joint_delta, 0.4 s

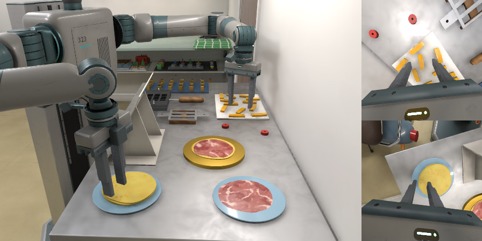R joints 90 70 -90 119 -88 88 -131, 499 -387 57, 0 5 -100, 0 100 5, 36. L joints 90 48 -91 105 -90 89 -40, 595 271 47, 0 0 -100, -99 12 0, 71. Torso joints 657. Camera 913 -831 478, -43 81 -41, 89 46 -2

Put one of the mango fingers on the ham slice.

L500500501500500500500494
